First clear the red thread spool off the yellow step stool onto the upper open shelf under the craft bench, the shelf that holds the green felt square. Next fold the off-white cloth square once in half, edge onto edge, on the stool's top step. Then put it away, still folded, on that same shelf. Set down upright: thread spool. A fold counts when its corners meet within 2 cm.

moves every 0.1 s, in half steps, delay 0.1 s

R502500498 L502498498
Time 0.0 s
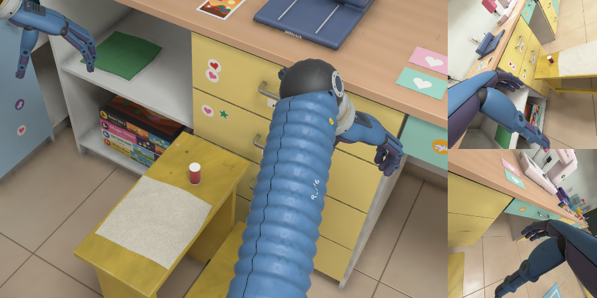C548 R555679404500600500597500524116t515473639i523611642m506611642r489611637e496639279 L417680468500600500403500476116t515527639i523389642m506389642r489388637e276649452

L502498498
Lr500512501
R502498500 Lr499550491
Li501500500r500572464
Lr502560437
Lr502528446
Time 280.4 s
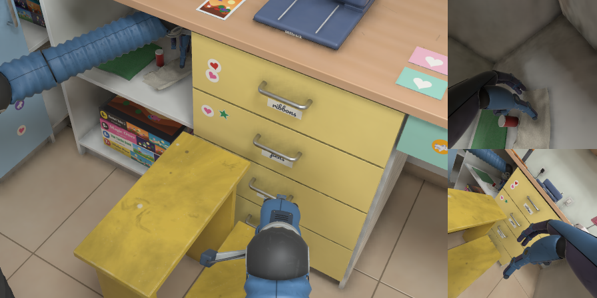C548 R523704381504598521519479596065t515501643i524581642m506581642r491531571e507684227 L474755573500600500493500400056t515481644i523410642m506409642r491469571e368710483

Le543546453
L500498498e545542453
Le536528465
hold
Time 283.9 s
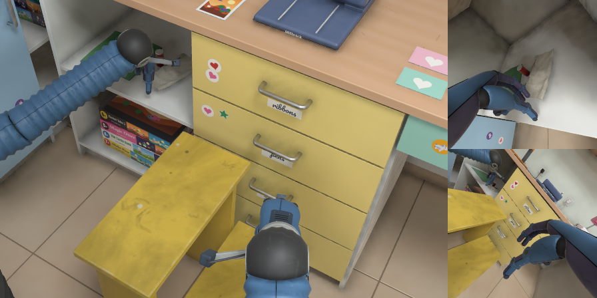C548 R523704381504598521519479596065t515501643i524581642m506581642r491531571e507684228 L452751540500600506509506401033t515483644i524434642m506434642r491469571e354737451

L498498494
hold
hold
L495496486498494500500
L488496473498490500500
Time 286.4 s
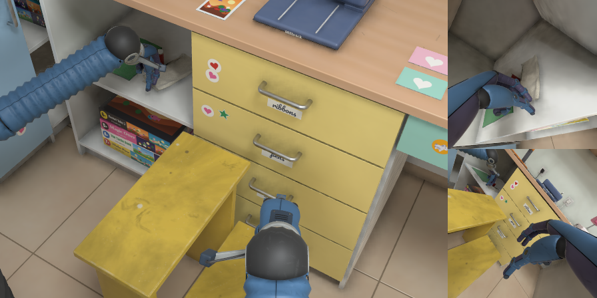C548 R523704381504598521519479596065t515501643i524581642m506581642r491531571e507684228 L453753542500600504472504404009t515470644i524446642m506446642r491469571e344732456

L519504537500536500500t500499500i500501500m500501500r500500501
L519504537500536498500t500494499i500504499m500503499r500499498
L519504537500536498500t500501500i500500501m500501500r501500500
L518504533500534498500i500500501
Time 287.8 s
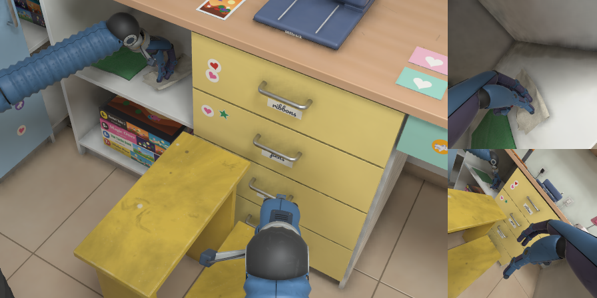C548 R523704381504598521519479596065t515501643i524581642m506581642r491531571e507684227 L460757556502600503434503425005t515469644i524448642m506448642r492469570e342720470

L502506498
L502504498
L500506498
hold
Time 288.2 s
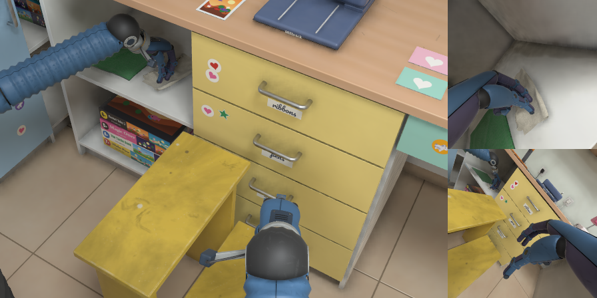C548 R523704381504598521519479596065t515501643i524581642m506581642r491531571e507684227 L460758556502600503434503425005t514469644i524448642m506448642r492469570e342720470

hold
R502500500
L506506496500498500500
L511506487500494500500
L517506479500492500500
L518506475500492502500t502501500
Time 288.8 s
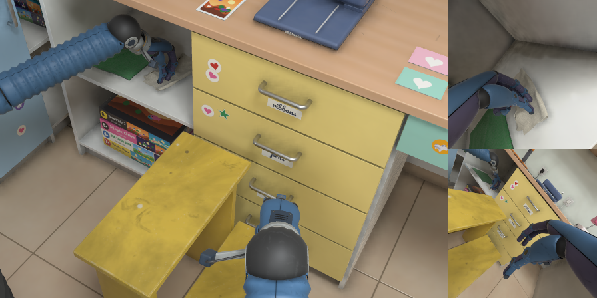C548 R523704381504598521519479596065t515501643i524581642m506581642r491531571e507684228 L461758555502600503436503423005t513468644i524448642m506448642r492469570e343721469

L518506475502492502500
L516506477500490500500
L516506477500490500500t503503501
L518506477500490500500
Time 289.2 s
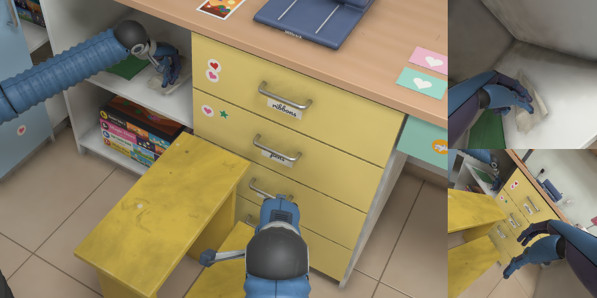C548 R523704381504598521519479596065t515501643i524581642m506581642r491531571e507684228 L464758550502600503441504419004t514467644i524448642m506448642r492469570e346724467

L518506475500490500500
L518506475500490500500
L515506479
Lt502502500
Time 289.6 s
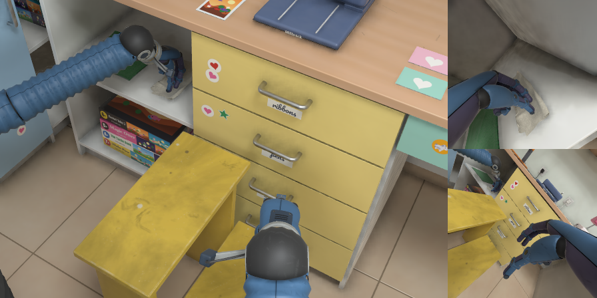C548 R523704381504598521519479596065t515501643i524581642m506581642r491531571e507684228 L468758546502600503447504415006t515469644i524448642m506448642r492469570e349727464

L504508496
L502508498500498500500
hold
hold
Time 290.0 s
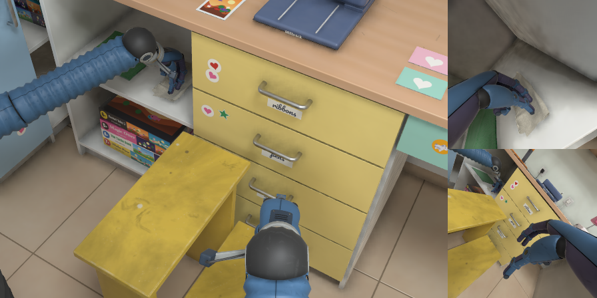C548 R523704381504598521519479596065t515501643i524581642m506581642r491531571e507684228 L469758545502600503448504415006t515469644i524448642m506448642r492469570e350728463

hold
hold
Lt502501500
hold
Lt503500500
hold
hold
Lt502501500
hold
Lt501501500
hold
hold
hold
Lt501501500
hold
hold
Lt500501500
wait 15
L500494498
L500488498
L502482498
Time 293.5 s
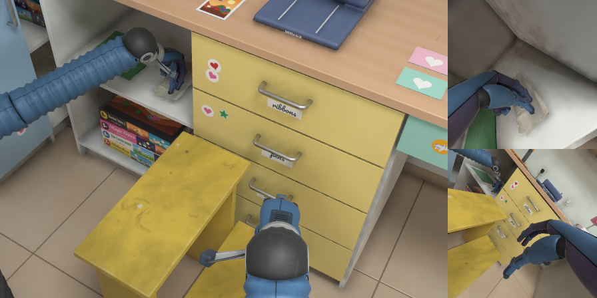C548 R523704381504598521519479596065t515501643i524581642m506581642r491531571e507684228 L469758545502600503448503414006t515469644i524448642m506448642r492469570e350728463

L502478498t499500500
hold
L500494500
hold
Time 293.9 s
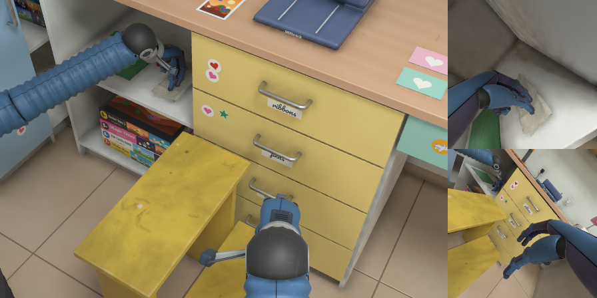C548 R523704381504598521519479596065t515501643i524581642m506581642r491531571e507684228 L469755545502600503448504414006t515469644i524448642m506448642r492469570e350727464

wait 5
L500498500
hold
hold
hold
L490496507496492502500t500503500i500496500m500496500
L479494515492484505500t500507501i500493500m500493501
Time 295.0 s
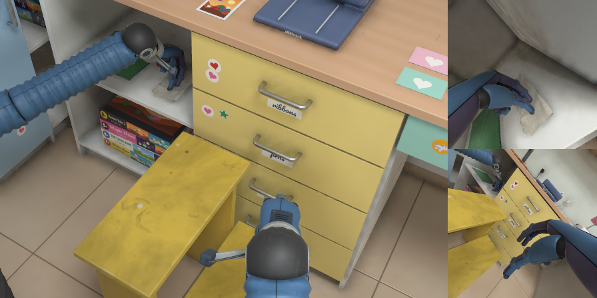C548 R523704381504598521519479596065t515501643i524581642m506581642r491531571e507684228 L469755545502600503448504414006t514469644i524448642m506448642r492469570e350727464

L473494520490480505500t500509501i500491500m500491501
L473494520490480507500t500507500m500494500
L475494518492482507500
L479494515494484504500
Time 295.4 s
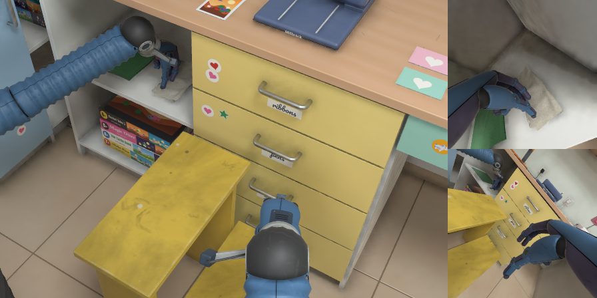C548 R523704381504598521519479596065t515501643i524581642m506581642r491531571e507684228 L463755548499600497460496408024t514478645i523439642m506439643r492469570e352727465

L488496507
hold
hold
hold
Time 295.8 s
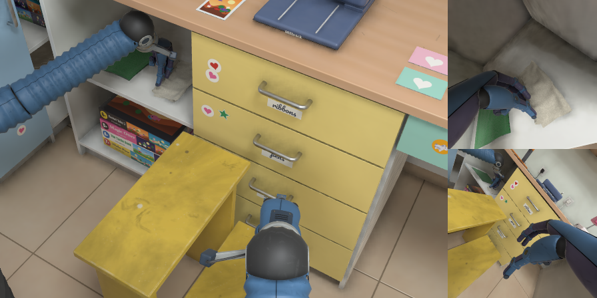C548 R523704381504598521519479596065t515501643i524581642m506581642r491531571e507684228 L460754550497600494467493406025t514479644i524439642m506438642r492469570e353727465

L502504500
L502510500
L502514498
L502512498
hold
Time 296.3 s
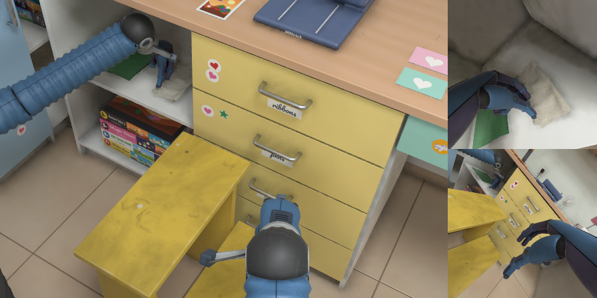C548 R523704381504598521519479596065t515501643i524581642m506581642r491531571e507684228 L461756550497600494467493406025t514478644i524439642m506438642r492469570e354727465

L500500500
hold
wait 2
L502502498
L502506498
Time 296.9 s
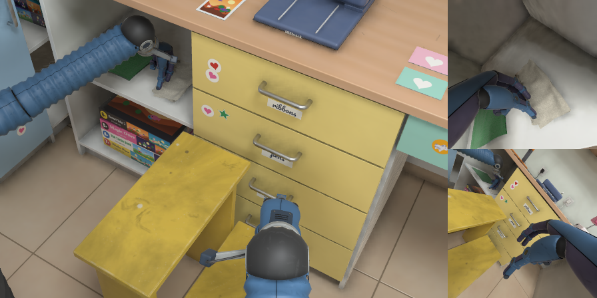C548 R523704381504598521519479596065t515501643i524581642m506581642r491531571e507684228 L461757550497600494467493406025t514478644i524439642m506438642r492469570e354727464

L500506498
L500506500
L500508498
L500508498
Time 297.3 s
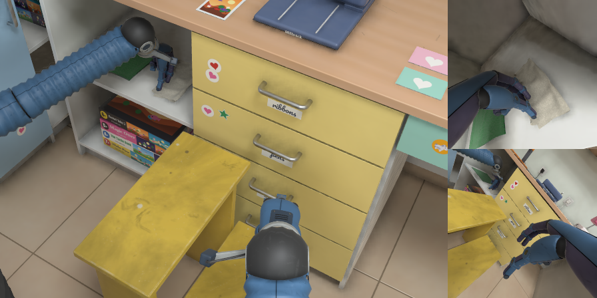C548 R523704381504598521519479596065t515501643i524581642m506581642r491531571e507684228 L461759550497600494467494406025t514479644i523439642m506438642r492469570e354728464

hold
Li501498501
Lt501500500
hold
Li500497501
hold
Lm500499501
hold
Li500497502
Li500496502
Lt499508500
L500510498
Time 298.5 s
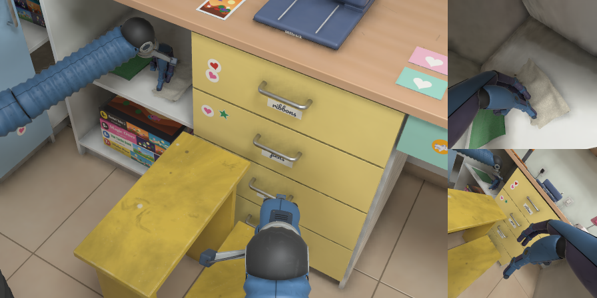C548 R523704381504598521519479596065t515501643i524581642m506581642r491531571e507684228 L461759550498600494467494406025t515479644i523439642m506438642r492469570e353728464

Lt499508499
Lt499507499
hold
hold
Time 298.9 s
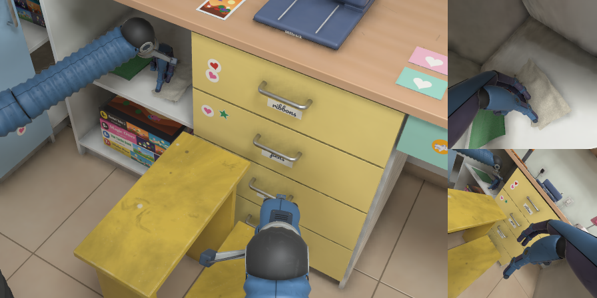C548 R523704381504598521519479596065t515501643i524581642m506581642r491531571e507684228 L461759550498600494467494406031t514486644i523440642m506439642r492469570e353728464

Lt500503500
hold
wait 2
Lt506501500
hold
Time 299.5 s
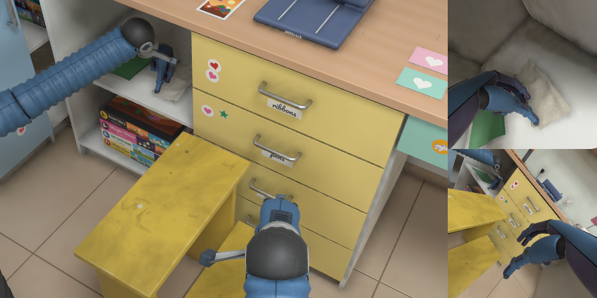C548 R523704381504598521519479596065t515501643i524581642m506581642r491531571e507684228 L461759550498600495467494406036t514491644i523440642m506439642r492469570e353728464

Lt506501500
Lt504501500
hold
Lt502500500
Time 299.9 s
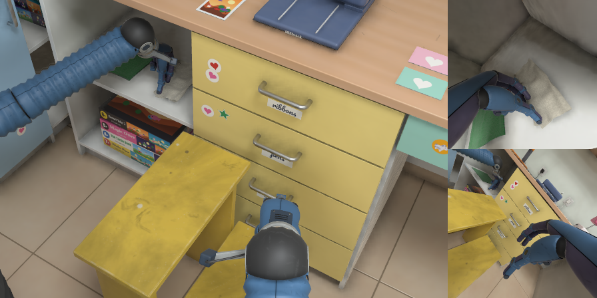C548 R523704381504598521519479596065t515501643i524581642m506581642r491531571e507684228 L461759550498600495467494406037t520492644i523440642m506439642r492469570e353728464

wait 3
Lt501509499
hold
Lt501509499
Lt500507499
Lt500505499
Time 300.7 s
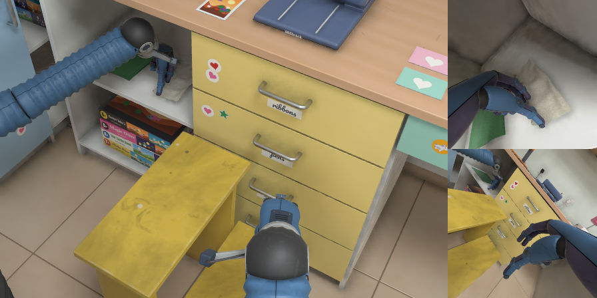C548 R523704381504598521519479596065t515501643i524581642m506581642r491531571e507684228 L461759550498600495467494406046t523501643i523440642m506439642r492469570e353728464

hold
hold
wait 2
L500496498
L500494498
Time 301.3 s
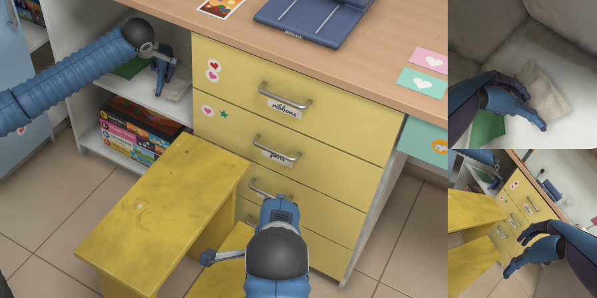C548 R523704381504598521519479596065t515501643i524581642m506581642r491531571e507684228 L461759550498600494467494406051t523505642i523439642m506439642r492469570e353728464

L502492498
L502486498
L500482498
L500482500
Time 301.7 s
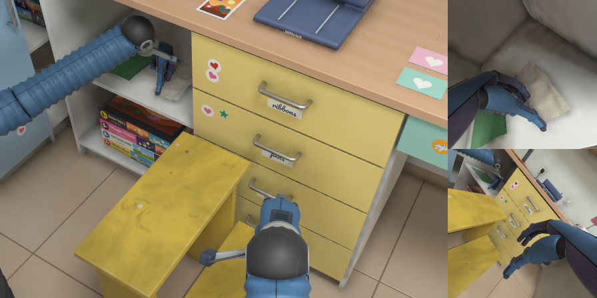C548 R523704381504598521519479596065t515501643i524581642m506581642r491531571e507684228 L461757550497600494467493406054t523505642i524436644m506438643r492469570e354728464

L500488500
hold
hold
hold
L502496496500512500500t492499500i500503499m500501500
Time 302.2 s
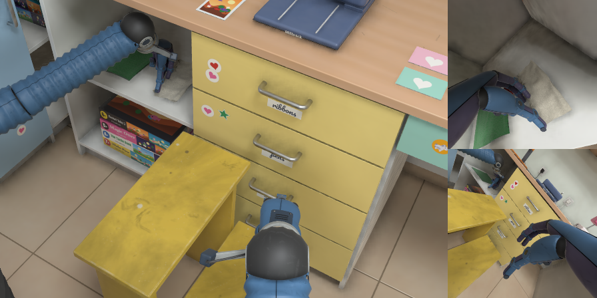C548 R523704381504598521519479596065t515501643i524581642m506581642r491531571e507684228 L461755550497600494467493406054t523505642i524435644m506438643r492469570e354727465

L501496492500524500500t492495500
L499496490500532500500t494492501
L501496490500534498500t498490501
L501496490500536498500t500490501
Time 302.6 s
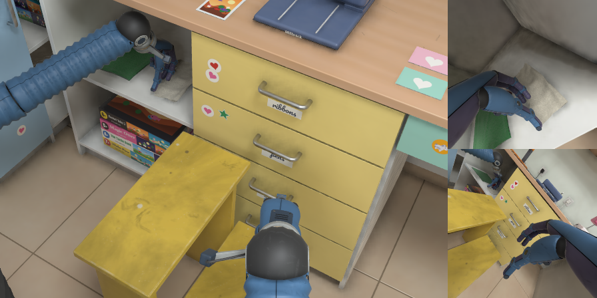C548 R523704381504598521519479596065t515501643i524581642m506581642r491531571e507684228 L461755549496600494450493413045t515499643i524438643m506439643r492469570e350725466

L501496490500536498500t500490501
L499498490500536498500t500490501
L499498490500536498500t500490500
L501496490500534498500t500498500i500501499m500501499
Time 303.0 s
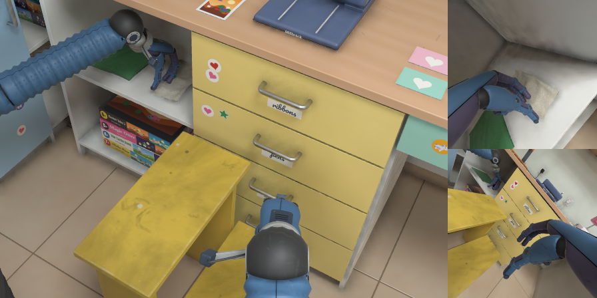C548 R523704381504598521519479596065t515501643i524581642m506581642r491531571e507684227 L461755547496600496429494430032t515486644i524438643m506439643r492469570e344722469

L501496488500534498500t500495501i500503499m500503499r499500498
L501496490500536498500t500498500i500499500m500499500r499500500
L499496490500536500500i500501500m500500499
L501498490500536500500t500493500i500502499m500502499r500500499
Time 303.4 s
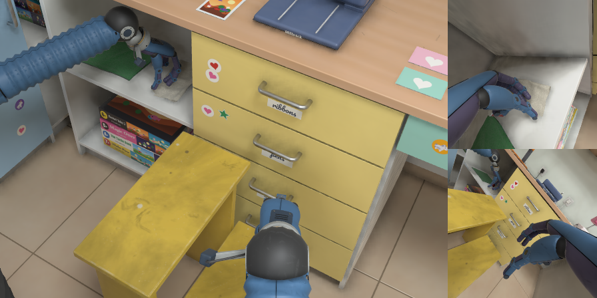C548 R523704381504598521519479596065t515501643i524581642m506581642r491531571e507684228 L461754545496600497413495451026t515480645i524439642m506439642r491469569e339717473

L501496490500536498500t500499500i500499500m500499500r500500501
L501498488498536498500
L499496490500536498500
L499496490500536498500
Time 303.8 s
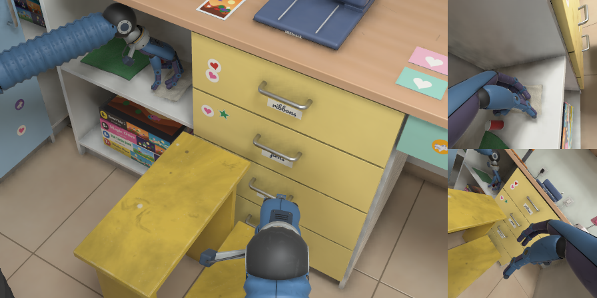C548 R523704381504598521519479596065t515501643i524581642m506581642r491531571e507684227 L461754543496600498403496476025t515478645i524439642m506439642r491469571e337712477

L501498488500534500500
L501496490500534500500
L501496490500536498500
L501496490498536498500
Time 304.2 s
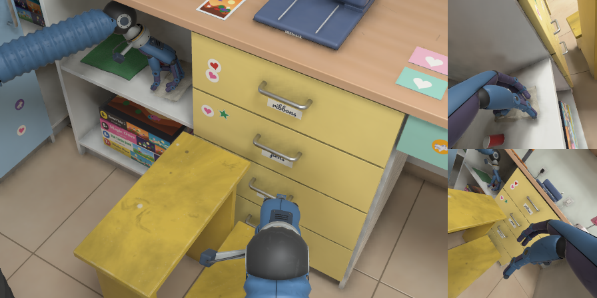C548 R523704381504598521519479596065t515501643i524581642m506581642r491531571e507684227 L461754541497600500400497502025t515479645i524438642m506438642r491469571e336708480

L501496490500536500500
L501496490500536500500
L499496490500534500500
L499496492500528500500
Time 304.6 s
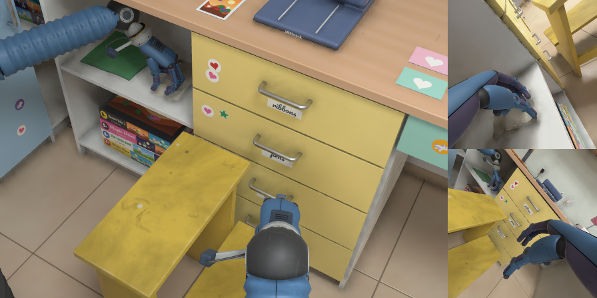C548 R523704381504598521519479596065t515501643i524581642m506581642r491531571e507684227 L461754539497600501404497528025t515479645i524438642m506438642r491469571e338705483

L501496492500522500500
hold
hold
hold
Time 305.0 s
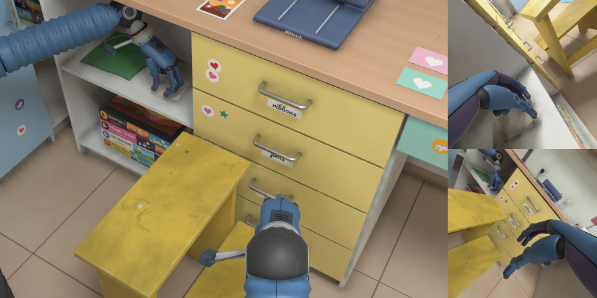C548 R523704381504598521519479596065t515501643i524581642m506581642r491531571e507684227 L461754538498600501409497541025t515479645i524438642m506438642r491469571e340704485

L500504502488500501500
L500510504480502499500
L502512502484502499500
L502510500494500500500
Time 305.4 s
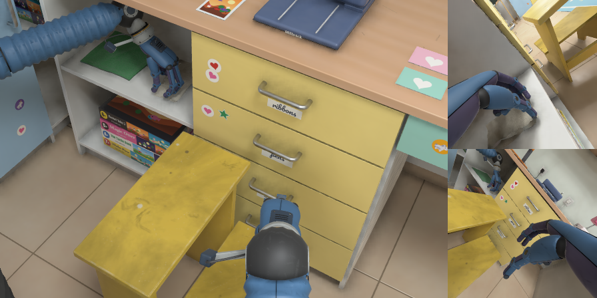C548 R523704381504598521519479596065t515501643i524581642m506581642r491531571e507684227 L461755538498600494409501541025t515479645i524438642m506438642r491469571e342704485

L502508498
L500506498
L500504500
L500500500
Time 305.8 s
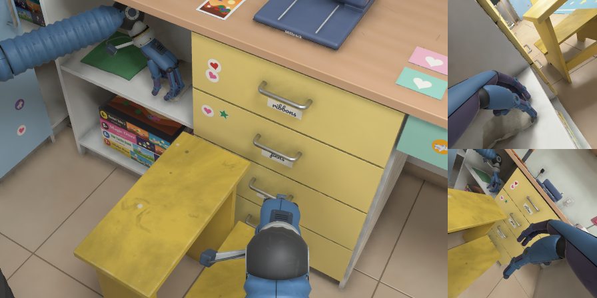C548 R523704381504598521519479596065t515501643i524581642m506581642r491531571e507684227 L461757538498600491409502541025t515479645i524438642m506438642r491469571e344705485

hold
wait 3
L500502500
L502504500
L502504500
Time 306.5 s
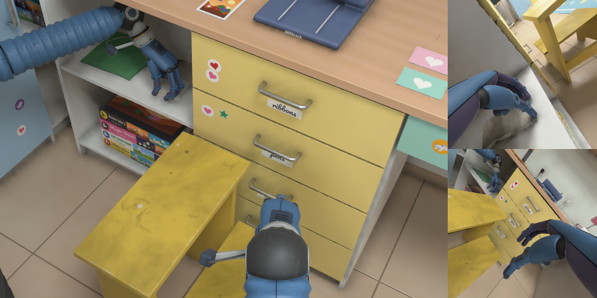C548 R523704381504598521519479596065t515501643i524581642m506581642r491531571e507684227 L461758538498600491409502541025t515479645i524438642m506438642r491469571e344705484

L502506500t499500500
hold
L500506498
Lt498499500
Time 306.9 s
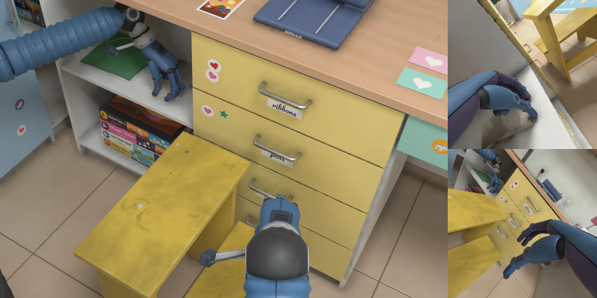C548 R523704381504598521519479596065t515501643i524581642m506581642r491531571e507684228 L461758538498600491409502541026t516480645i524438642m506438642r491469571e344705484

L500508498
hold
hold
Lt498499500
hold
hold
L500508500500500502500t497499500
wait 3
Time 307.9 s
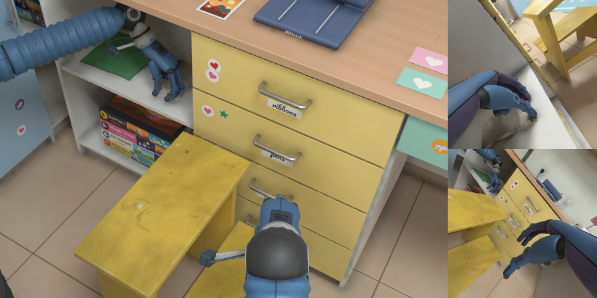C548 R523704381504598521519479596065t515501643i524581642m506581642r491531571e507684228 L461759538496600491409500541025t515479644i524438642m506438642r491469571e345705485

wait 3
Li499496500m500496500
hold
Li499496500m500496500
Li500496500m500496500
Li500496500m500496500
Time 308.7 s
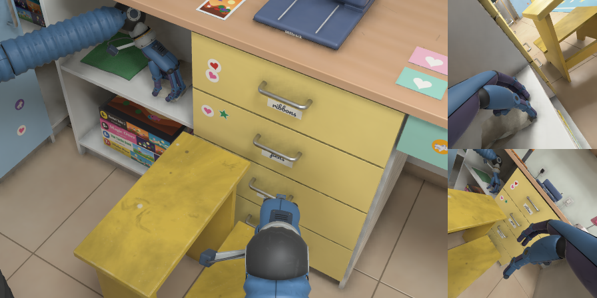C548 R523704381504598521519479596065t515501643i524581642m506581642r491531571e507684228 L461759538496600491409500541029t515478644i523434642m506435642r491469571e345705485

Li500496500m500495500
Li500496500m500496501
hold
hold
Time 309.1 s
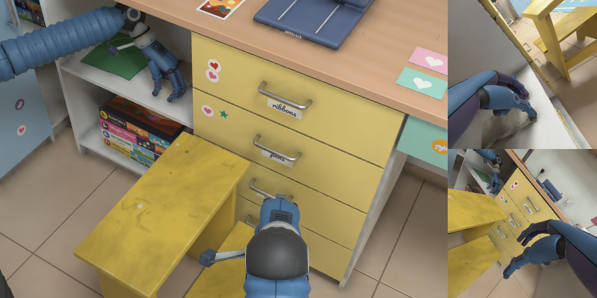C548 R523704381504598521519479596065t515501643i524581642m506581642r491531571e507684228 L461759538496600491409500541034t515478644i523428642m506429642r491469571e345705485

L502502496
L502496496
L500490496
L498486494502500500500
L491482485506498498500
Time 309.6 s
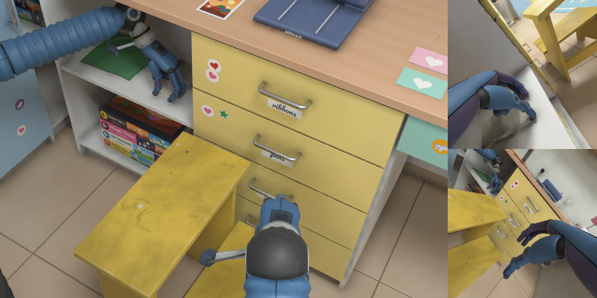C548 R523704381504598521519479596065t515501643i524581642m506581642r491531571e507684228 L461758538496600491409500541035t513478644i523428642m506428642r491469571e344705485

L484482473510494495500
L482486465512494495500
L486488471510496497500
L493494486
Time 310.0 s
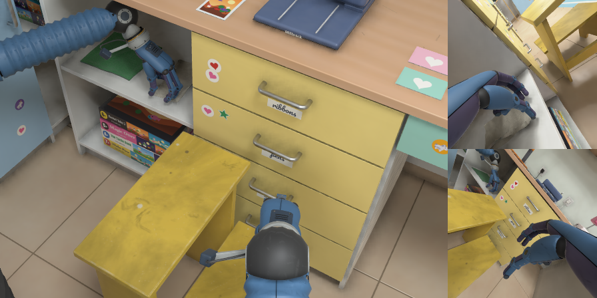C548 R523704381504598521519479596065t515501643i524581642m506581642r491531571e507684227 L458755533499600498407500538035t513478644i523428642m506428642r491469571e336706482

L498498496500498500500
hold
L502498498
hold
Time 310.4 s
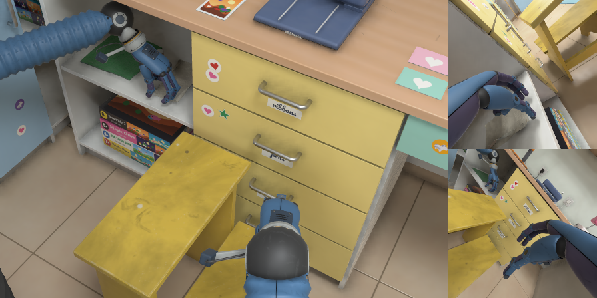C548 R523704381504598521519479596065t515501643i524581642m506581642r491531571e507684228 L457754532500600499407500537035t513478644i523428642m506428642r491469571e333706481

L500498500e513524485
Le530552464
L500498498e543566451
Le551566448
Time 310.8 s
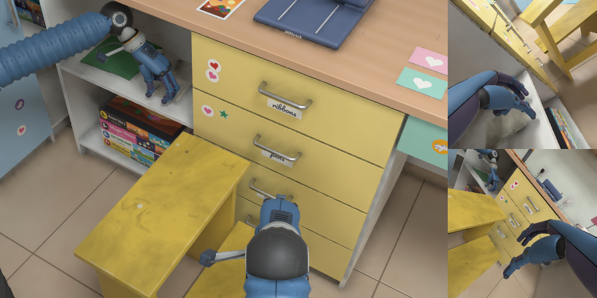C548 R523704381504598521519479596065t515501643i524581642m506581642r491531571e507684227 L457755532500600499407500537035t513478644i523428642m506428642r491469571e336711478

Le555562450
Le557558452
Le561552452
Le565546453
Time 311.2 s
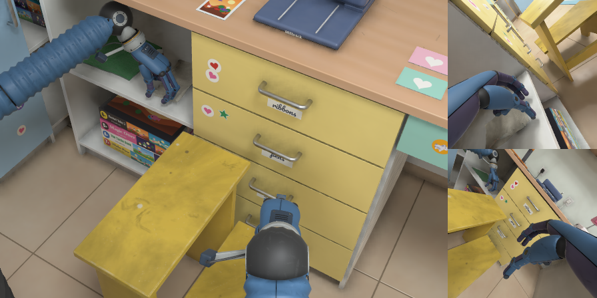C548 R523704381504598521519479596065t515501643i524581642m506581642r491531571e507684228 L457754532500600499407501537035t513478644i523428642m506428642r491469571e346724467

Le567542453
Le569538455
Le571532457
Le562524466
